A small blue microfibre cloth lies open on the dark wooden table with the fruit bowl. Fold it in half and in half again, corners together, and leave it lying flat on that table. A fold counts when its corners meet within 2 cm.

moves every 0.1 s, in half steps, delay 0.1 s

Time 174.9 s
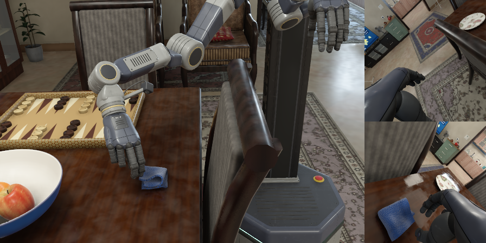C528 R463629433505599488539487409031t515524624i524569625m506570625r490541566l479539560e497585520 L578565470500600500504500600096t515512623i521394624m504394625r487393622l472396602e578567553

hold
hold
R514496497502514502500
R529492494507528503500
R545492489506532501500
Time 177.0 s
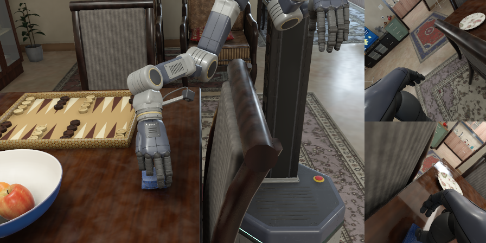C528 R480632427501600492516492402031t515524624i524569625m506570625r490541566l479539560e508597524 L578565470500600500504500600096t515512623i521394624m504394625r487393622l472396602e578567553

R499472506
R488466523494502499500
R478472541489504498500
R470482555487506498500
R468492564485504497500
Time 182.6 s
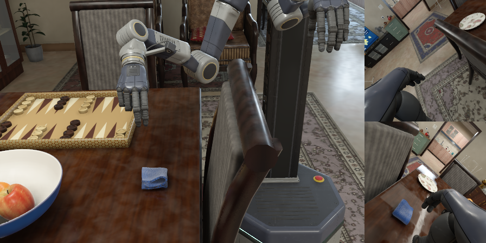C528 R468609458501597477507477403051t515514624i524580625m506580626r490541566l479539560e509606541 L578565470500600500504500600096t515512623i521394624m504394625r487393622l472396602e578567553

R537526440521502502500t500501500i499500500m500500499l500500499
R538536437521504502500t501500500i500501500m500500499r500500499e487480466
R535544442519504502500t500502500i500497500m500496500r500499500l501500500
R527554452515502501500i500496500m500496500
R523558463510502500500t500504500i500496500m500496500l500500501
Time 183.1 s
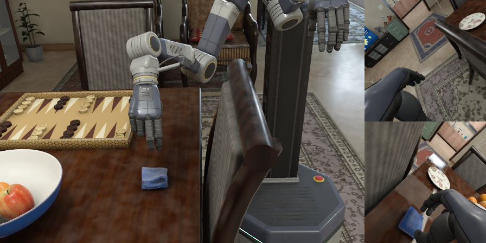C528 R477618443500600496504496400035t515522624i524572625m506572625r491540566l479539559e507601532 L578565470500600500504500600096t515512623i521394624m504394625r487393622l472396602e578567553

R514548477504502501500t500501500i500501500m500501500l500501500
R506536491500500502500t500501500i500499500m500499500
R502530498l500500499
R502526500i500499500m500499500r500501499
R502524500t500501500r499500500
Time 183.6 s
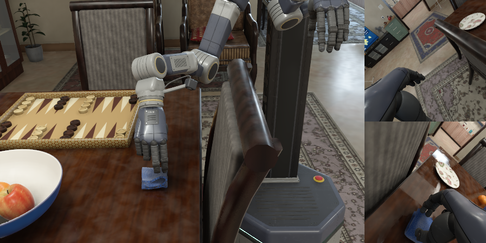C528 R479631438500600500504500400031t515524624i524570625m506570625r491540566l479539559e509601530 L578565470500600500504500600096t515512623i521394624m504394625r487393622l472396602e578567553

R502524500l500500501
R502524500r500500501
R502524502
hold
R500504502t500499500
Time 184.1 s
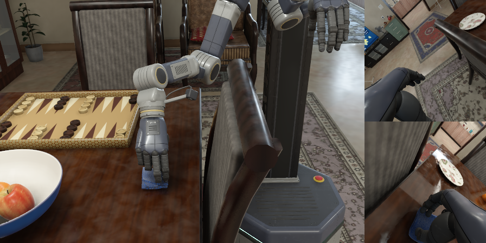C528 R479636437500600500504500400030t515525624i524570625m506570625r490540566l478539560e510602530 L578565470500600500504500600096t515512623i521394624m504394625r487393622l472396602e578567553

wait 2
Ri500499500m500500501
Rt499499500
hold
R502498502
R502486502
R500474500
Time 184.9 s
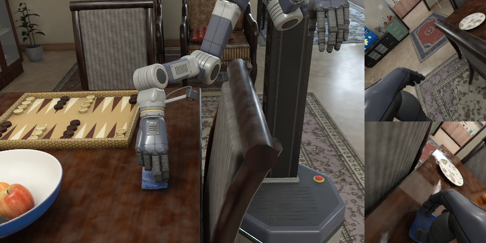C528 R479636438500600500504500400030t515524624i524569625m506569626r490540566l478539560e510602530 L578565470500600500504500600096t515512623i521394624m504394625r487393622l472396602e578567553

R490474500
R478480502
R468492502
R463500499t500501500
R475512499
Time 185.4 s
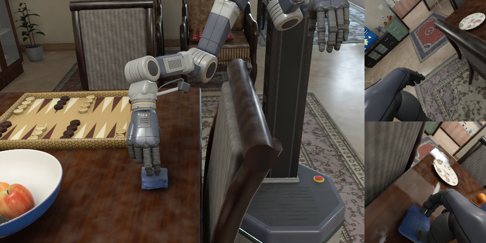C528 R473631438500600500504500400030t515524624i524569625m506569626r490540566l478539560e507600528 L578565470500600500504500600096t515512623i521394624m504394625r487393622l472396602e578567553

R490520500
R498526502
R500524502
R502514502
Rm500500499
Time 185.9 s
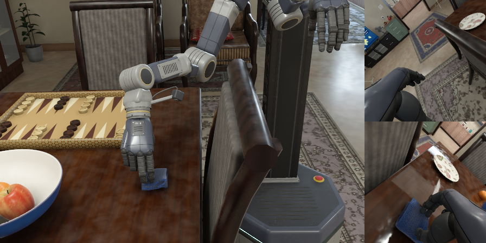C528 R470636437500600500504500400029t515525624i524569625m506569626r490540566l478539560e507599528 L578565470500600500504500600096t515512623i521394624m504394625r487393622l472396602e578567553

Rt500499500i500501500
Rt501499500
hold
hold
R502486502i500501501
R502470502m500500501
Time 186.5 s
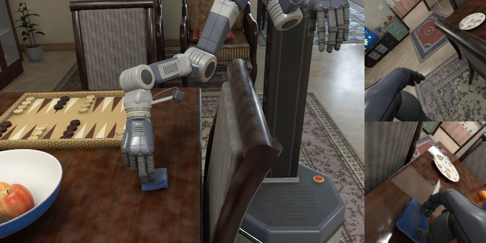C528 R470636437500600500504500400030t515525624i524569625m506569625r490540566l478539560e507599528 L578565470500600500504500600096t515512623i521394624m504394625r487393622l472396602e578567553

R500460502
R501454504
R499442515496500501500i500499499
R496434529492498500500
R493438548487498498500
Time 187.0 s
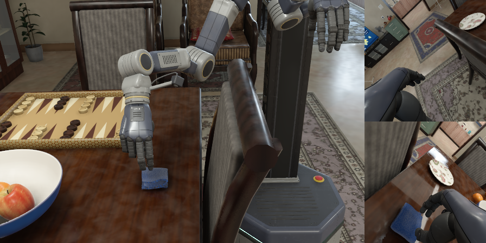C528 R470625438499600498504498400030t515524624i524570626m506569626r490540566l478539560e505598528 L578566470500600500504500600096t515512623i521394624m504394625r487393622l472396602e578567553

R492444563481498498500e498516541
R490454573479496498500
R491464575479496498500
R492476563481498498500
R495486544487498498500
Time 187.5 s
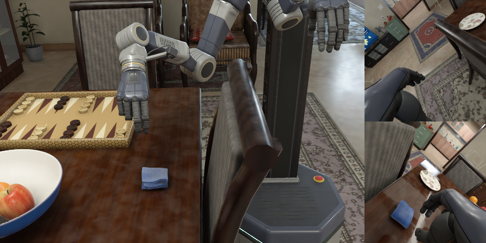C528 R468610455501598481506481402030t515524624i524569625m506569626r490540566l479539560e507604539 L578565470500600500504500600096t515512623i521394624m504394625r487393622l472396602e578567553

R498494523494498499500
hold
R500502502
hold
hold
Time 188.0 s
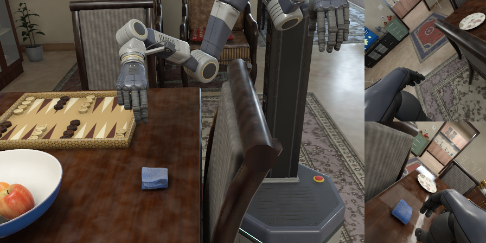C528 R467608460502597475507475403030t515524624i524569625m506569626r490540566l478539560e509606542 L578566470500600500504500600096t515512623i521394624m504394625r487393622l472396602e578567553

hold
hold
R502500502
hold
hold
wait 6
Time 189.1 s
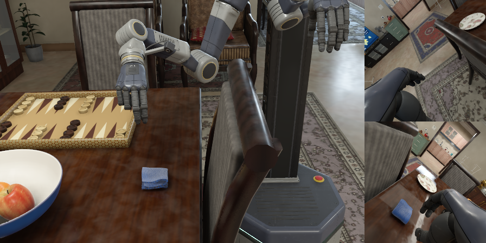C528 R467608460502597475507475403030t515524624i524569625m506569626r490540566l479539560e509606542 L578565470500600500504500600096t515512623i521394624m504394625r487393622l472396602e578567553

hold
hold
hold
hold
hold
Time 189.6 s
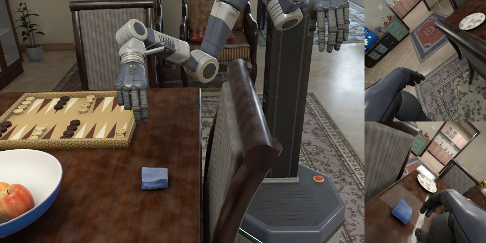C528 R467608460502597475507475403030t515524624i524569625m506569626r490540566l479539560e509606542 L578565470500600500504500600096t515512623i521394624m504394625r487393622l472396602e578567553

done
